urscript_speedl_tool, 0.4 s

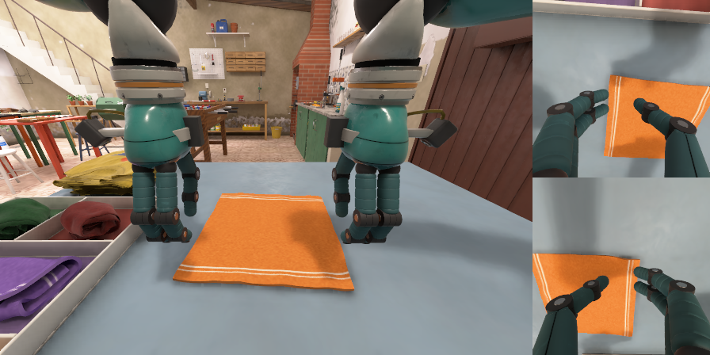R 112 156 211, 1 100 3, 1 3 -100, 34, tips 0 -26 145, 12 25 147, -12 25 146. L -112 155 212, 0 100 3, 0 -3 100, 34, tips 0 26 145, 12 -25 146, -12 -25 147. Base. Head 0 24. Camera 250, 0 41 91, 100 0 0

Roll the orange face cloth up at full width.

speedl(in_tool([-0.024, 0.015, 0.020, -0.03, 0.00, 0.05]), a=5) # right
rq_move(187) # right
set_thumb([0.000, 0.000, 0.000]) # right
set_index([0.000, 0.000, 0.000]) # right
set_middle([0.000, 0.000, 0.000]) # right
speedl(in_tool([-0.018, -0.007, 0.021, 0.02, 0.00, 0.03]), a=5) # left
rq_move(185) # left
set_thumb([0.000, 0.000, 0.000]) # left
set_index([0.000, 0.000, 0.000]) # left
set_middle([0.000, 0.000, 0.000]) # left
set_base([0.000, 0.000, 0.000])
set_head([0.00, 0.00])
